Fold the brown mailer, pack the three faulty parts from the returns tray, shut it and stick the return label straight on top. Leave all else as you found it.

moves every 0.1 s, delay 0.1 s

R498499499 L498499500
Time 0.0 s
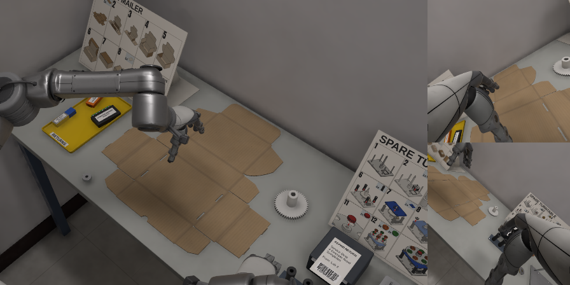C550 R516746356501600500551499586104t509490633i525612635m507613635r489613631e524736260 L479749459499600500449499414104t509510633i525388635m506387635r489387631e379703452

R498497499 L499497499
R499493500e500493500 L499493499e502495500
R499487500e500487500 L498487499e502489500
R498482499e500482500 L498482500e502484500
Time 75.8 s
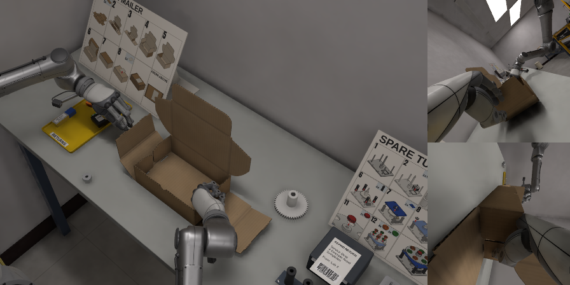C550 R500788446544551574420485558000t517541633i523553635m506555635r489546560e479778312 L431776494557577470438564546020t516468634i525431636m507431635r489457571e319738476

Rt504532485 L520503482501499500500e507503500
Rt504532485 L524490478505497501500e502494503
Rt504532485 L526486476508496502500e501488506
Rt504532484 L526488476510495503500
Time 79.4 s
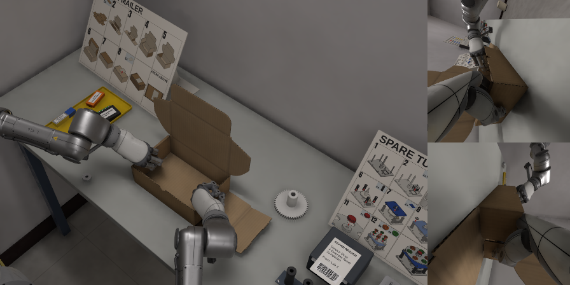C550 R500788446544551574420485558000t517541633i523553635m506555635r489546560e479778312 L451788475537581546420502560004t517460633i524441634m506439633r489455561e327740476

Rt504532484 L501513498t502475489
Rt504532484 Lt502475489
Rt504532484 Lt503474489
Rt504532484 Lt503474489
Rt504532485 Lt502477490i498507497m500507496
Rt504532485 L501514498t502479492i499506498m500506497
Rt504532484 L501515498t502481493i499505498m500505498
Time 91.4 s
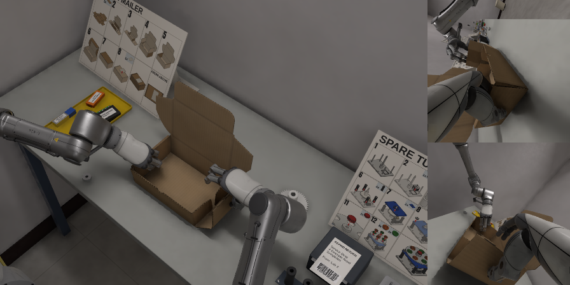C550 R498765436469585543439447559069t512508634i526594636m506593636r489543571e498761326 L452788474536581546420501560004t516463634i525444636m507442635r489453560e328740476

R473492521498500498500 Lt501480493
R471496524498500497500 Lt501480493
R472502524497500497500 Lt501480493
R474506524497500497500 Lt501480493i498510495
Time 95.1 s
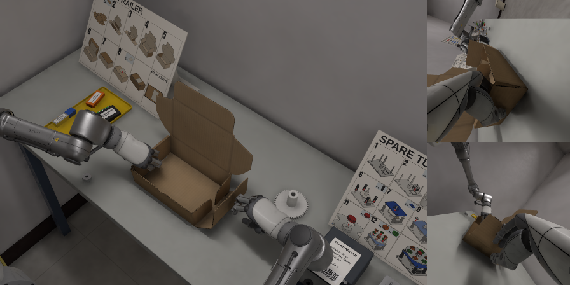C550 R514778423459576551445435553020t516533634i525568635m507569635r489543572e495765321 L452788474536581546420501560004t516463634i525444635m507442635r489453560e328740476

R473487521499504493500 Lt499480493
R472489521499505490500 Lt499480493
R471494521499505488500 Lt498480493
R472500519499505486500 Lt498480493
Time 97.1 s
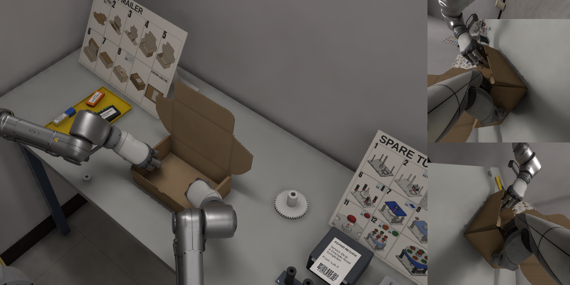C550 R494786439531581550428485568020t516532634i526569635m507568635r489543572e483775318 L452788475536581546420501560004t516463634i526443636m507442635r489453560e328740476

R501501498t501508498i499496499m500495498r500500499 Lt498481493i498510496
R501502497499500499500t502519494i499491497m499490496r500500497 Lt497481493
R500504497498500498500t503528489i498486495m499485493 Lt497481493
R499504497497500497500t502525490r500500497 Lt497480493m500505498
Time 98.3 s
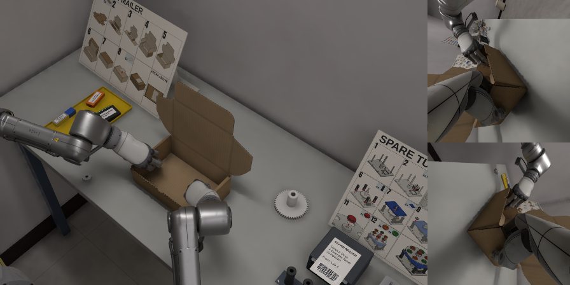C550 R494787438537581546427495568010t517538633i525565634m507565634r489545562e483775320 L452788474536581546420501560004t516463634i527444636m507442635r489453560e328741476

R499517499497500499500t502525490r500501499 Lt497481493
Rt502525489r500502499 Lt497481493
Rt502525489 Lt497481493
Rt502525489 Lt497481493
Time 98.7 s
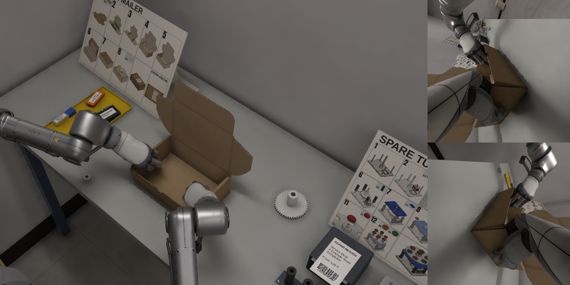C550 R494789438539581545427497568010t517538633i525564634m507564633r489547560e483775320 L452788474536581546420501560004t516463634i527444636m507442635r489453560e328741476

Rt502525489 Lt497481493
R500510499t503528488i498488496m499488495 Lt497481493
R500506498499500502500t503528488m499487495 Lt497481493
R500502498500500502500t503528488 Lt497481493
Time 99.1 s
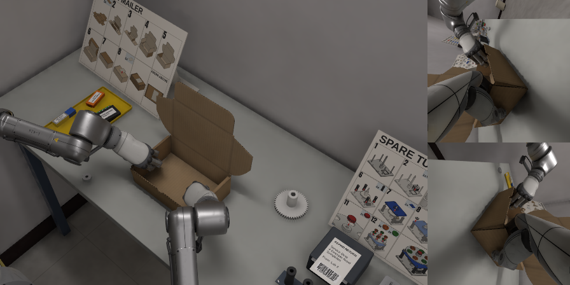C550 R494789438538581544427497568007t517539632i525562634m507562633r489547560e483775320 L452788474536581546420501560004t516463634i527444636m507442635r489453560e328741476

R499498499501500502500t503528488 Lt497481493
R499495500501500503500t503530487i499489496m499487494 Lt497481493
R499494500t503529487m499487494 Lt497480493
Rt503529487m499486494 Lt497480493m500504499
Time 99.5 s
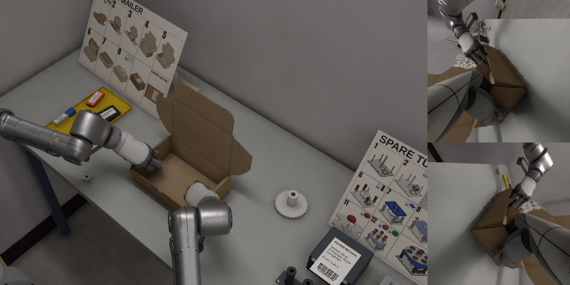C550 R494788438536582545427495568004t517541633i525560634m507561634r489547560e484775320 L452788475536581546420501560004t516463634i526444636m507442635r489453560e328740476

R499498500501501500500t503529487i498489496 Lt497480493i496510496
Rt503529487m499485493 Lt497480493
Rt503529486 Lt497480493
Rt503529486m499485492 Lt497480493
Rt503529486 Lt497480493
Rt503529486 Lt497480493
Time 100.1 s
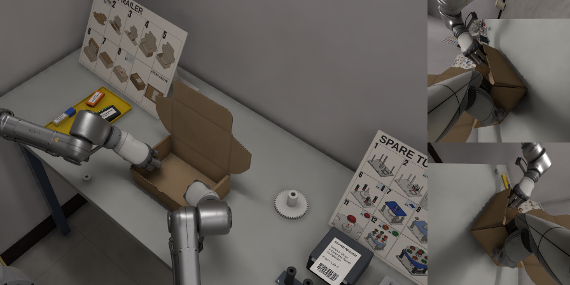C550 R494787438536582545427494569004t517541633i525560634m507561634r489547560e483775319 L452788475536581546420501560004t516463634i525443636m507442636r489453560e328740476

R500500500t503529486 Lt497480493
R500503500500500500500t503529486 Lt497480493
R499505500t503529486 Lt497480493
R499505500499500499500t503529486 Lt497481493
R499506500t503529486 Lt497481493
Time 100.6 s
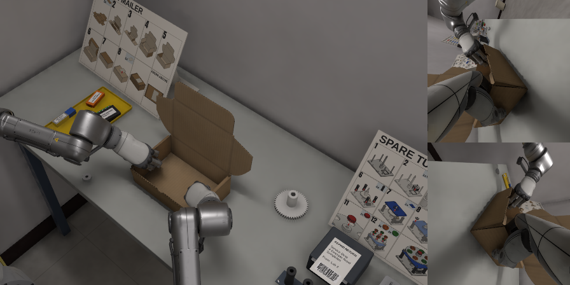C550 R494789438537581545427495568004t517541633i525560634m507561634r489547560e483775319 L452788474536581546420501560005t516463634i525443636m507442636r489453560e328740476

R498510500498500499500t503529486 Lt496481493
R498512500498500499500t503529486 Lt496481493m499505498
Rt503530486i498489495m499487493 Lt496481493
Rt503530486m499487494 Lt496481493
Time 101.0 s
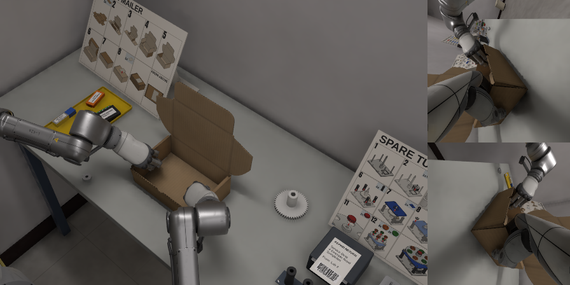C550 R494789438538581545427497568004t517540633i525559633m506560634r489547559e483775320 L452788474536581546420501560004t516463634i525443636m507442636r489453560e328740476

Rt503530486 Lt496481493
Rt503530486 Lt496481493
R499512500t503526489i498492497m499489495 Lt496481493
R499513500t502523491i498493498m499491496 Lt496481493
R500515500t502521492i499494498 Lt496481493
R500517500t502520493i499495498m500492497 Lt495481493
R500518500t502519493m500493497 Lt495481493
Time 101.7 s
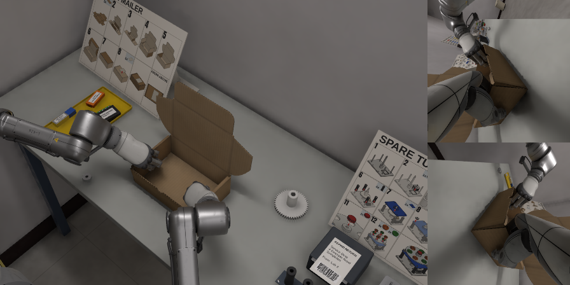C550 R494789438538581545427497568004t517539633i525559634m506560633r489547559e483775320 L452788474536581546420501560005t516463634i525443636m507442636r489453560e328740476

R500519500t502518493i499496498 Lt495481493
R501519499t502518494i500497499m500494498 Lt495481493m500505497
Rt502518494 Lt495481493
R501516499t502518494m500495498 Lt495481493
R501508498t501518494 Lt495481494
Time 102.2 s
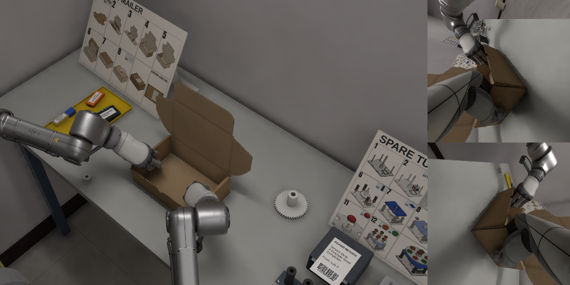C550 R494789438538581544427497568005t517538634i525559633m506560634r489547558e483775320 L452788474536581546420501560004t516463634i525443636m507442635r489453560e328740476

R501502498t501517494 Lt495481493i499510496
Rt501517494i499497499 Lt494481493
R500502499t501516494 Lt494481493
Rt501516494e495503502 Lt494481493
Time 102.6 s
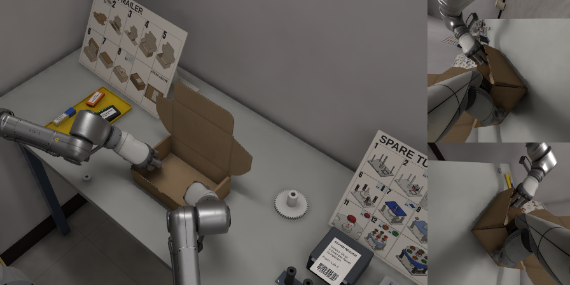C550 R494789438538582544427497568005t517539633i525560634m506561634r489547559e484774320 L452788475536581546420501560004t516463634i526444636m507442635r489453560e328741476

Rt501516494 Lt494481493
Rt501516494 Lt494481493
Rt501510497i500498499m500496498 Lt496488497i498506498m500503499
Rt500502500i500499500m500499500 Lt499498500i500501500m500501500
Rt500499500i500501500m500501500 Lt500501500i500499500m500499500
hold
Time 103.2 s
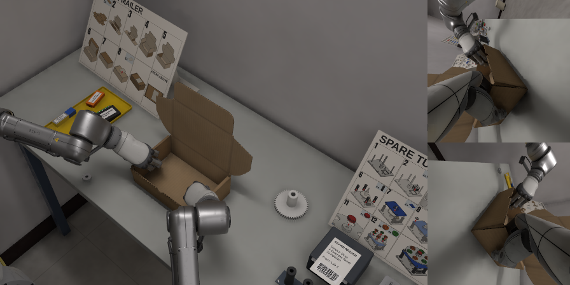C550 R494789438538582544427497568007t516538634i525561634m506562634r489547560e483775320 L452789474536581546420501560007t516465634i526443636m507441636r489453560e328741476

Rt500499500i500501500m500501500 Lt500500499i500499499m500499499
Ri500501500m500501500 Lt500501500m500499500
Rt499496500i500504500m500504500 Lt499504500i500496500m500495500
Rt499492499i500510500m500510500r500499502 Lt499508500i501489500m500488500r500502505
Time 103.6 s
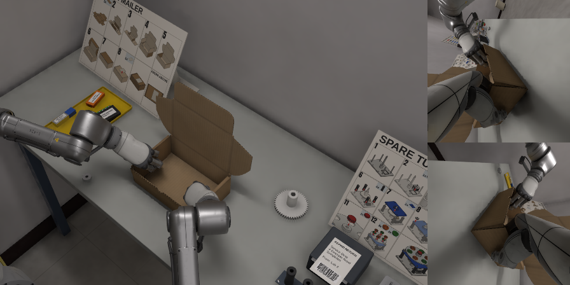C550 R494789438538582544427497568013t516535634i525564634m506565634r489547559e483775320 L452789474536581546420501560014t516468634i527438636m507437635r489453559e328741476

Rt498489500i501513501m500513501r500497508 Lt498510500i499482500m500486500r501504507
Rr500497512 Lt498510500i499480498m500488500r501502509
Rr500499510 Lt499505500i498485497r501501509
Rr500499508 Li498492498r500500513
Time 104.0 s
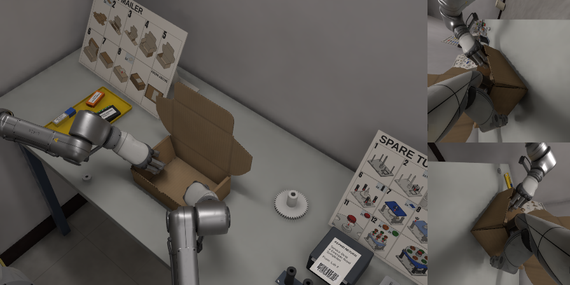C550 R494788437538581544427497568034t514526634i526576635m507576635r489544568e483775320 L451788474536581546420501560042t514478634i525417633m507423635r490456566e328740476

R501501500499501501500i500501500r500500509 L500501501499499501500t500499500i500503501r500500513
R501492499498501503500r500500509 L499492500497499502500t500498500i500507502r500499511
R500480499497502505500r500501508 L499482499494499502500t500498500i501507502m499501500r500499509
R499470497496503507500r499500500 L497471498492498502500t500498500r500499503
